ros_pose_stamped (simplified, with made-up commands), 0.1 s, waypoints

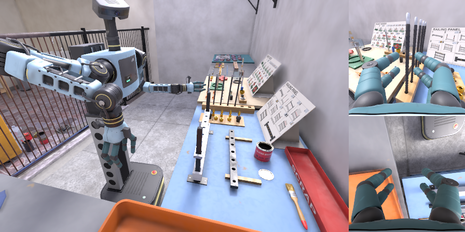R 271 -459 222, 0 0 -100, 18 98 0, 59, tips 19 -38 131, 19 37 131, -19 37 131, -19 -37 131. L 502 413 199, 93 37 0, 37 -93 -2, 30, tips 19 23 131, 19 -23 131, -19 -23 131, -19 23 131. Base. Camera 557 -865 618, -20 86 -47, 98 21 -3
right_pose: {position: {x: 0.2713, y: -0.4588, z: 0.2219}, orientation: {x: -0.091, y: -0.996, z: -0.002, w: 0.000}}
right_gripper: {position: 0.0590}
right_thumb: {thumb_x: 0.0186, thumb_y: -0.0378, thumb_z: 0.1314}
right_index: {index_x: 0.0186, index_y: 0.0374, index_z: 0.1313}
right_middle: {middle_x: -0.0186, middle_y: 0.0374, middle_z: 0.1313}
right_ring: {ring_x: -0.0186, ring_y: -0.0374, ring_z: 0.1313}
left_pose: {position: {x: 0.5019, y: 0.4134, z: 0.1994}, orientation: {x: -0.695, y: -0.128, z: -0.693, w: 0.141}}
left_gripper: {position: 0.0297}
left_thumb: {thumb_x: 0.0187, thumb_y: 0.0231, thumb_z: 0.1309}
left_index: {index_x: 0.0186, index_y: -0.0228, index_z: 0.1307}
left_middle: {middle_x: -0.0186, middle_y: -0.0232, middle_z: 0.1307}
left_ring: {ring_x: -0.0186, ring_y: 0.0230, ring_z: 0.1309}
base: {forward: 0.0000, left: 0.0000, turn_left: 0.000}

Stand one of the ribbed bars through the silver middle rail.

right_pose: {position: {x: 0.2716, y: -0.4591, z: 0.2220}, orientation: {x: -0.084, y: -0.996, z: 0.000, w: -0.001}}
right_gripper: {position: 0.0592}
right_thumb: {thumb_x: 0.0186, thumb_y: -0.0380, thumb_z: 0.1314}
right_index: {index_x: 0.0186, index_y: 0.0378, index_z: 0.1313}
right_middle: {middle_x: -0.0186, middle_y: 0.0378, middle_z: 0.1313}
right_ring: {ring_x: -0.0186, ring_y: -0.0378, ring_z: 0.1313}
left_pose: {position: {x: 0.5374, y: 0.4267, z: 0.1994}, orientation: {x: -0.701, y: -0.123, z: -0.688, w: 0.140}}
left_gripper: {position: 0.0298}
left_index: {index_x: 0.0186, index_y: -0.0228, index_z: 0.1305}
left_middle: {middle_x: -0.0186, middle_y: -0.0234, middle_z: 0.1306}
left_ring: {ring_x: -0.0186, ring_y: 0.0234, ring_z: 0.1308}
base: {forward: -0.0007, left: -0.0005, turn_left: 0.001}
